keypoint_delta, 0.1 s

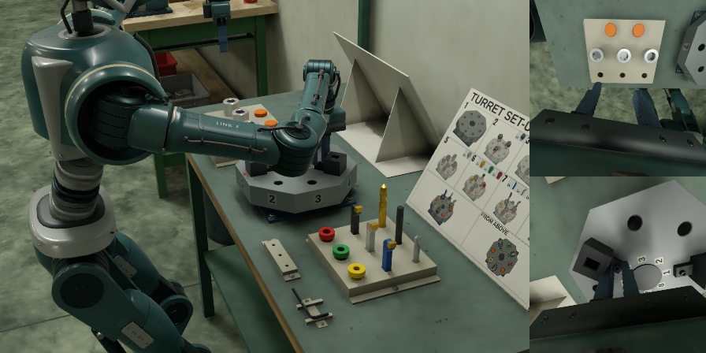R 100 693 1367, -1 100 0, -96 -1 -27, 15. L -134 516 1723, 0 100 0, 12 0 -99, 54. Base. Camera 798, -2 47 88, 100 4 0

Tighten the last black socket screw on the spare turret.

R500500500501500518500501483 L500500500 B500500500
